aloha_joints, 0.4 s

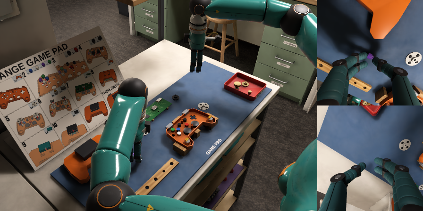R joints 126 64 -93 66 -72 90 79, 629 -285 102, 0 0 -100, -61 79 0, 19, tips 0 -19 146, 12 18 147, -12 17 147. L joints 108 53 -67 89 -89 96 1, 557 126 32, 0 2 -100, 52 -86 -1, 9, tips 0 13 145, 12 -14 146, -12 -13 146. Torso joints 380. Base. Camera 147 525 720, 47 -58 -66, -78 -63 0
[1.890, 0.925, -1.172, 1.558, -1.559, 1.670, 0.025, 0.07, 0.000, 0.013, 0.145, 0.012, -0.014, 0.146, -0.012, -0.013, 0.146, 2.206, 1.120, -1.623, 1.146, -1.248, 1.577, 1.387, 0.15, 0.000, -0.019, 0.146, 0.012, 0.018, 0.147, -0.012, 0.017, 0.147, 0.380, 0.000, 0.000, 0.000]

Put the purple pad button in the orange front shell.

[1.869, 0.966, -1.172, 1.634, -1.550, 1.652, -0.553, 0.05, 0.000, 0.012, 0.144, 0.012, -0.011, 0.145, -0.012, -0.013, 0.146, 2.197, 1.117, -1.625, 1.145, -1.249, 1.571, 1.386, 0.16, 0.000, -0.019, 0.146, 0.012, 0.018, 0.147, -0.012, 0.017, 0.147, 0.382, 0.000, 0.000, 0.000]
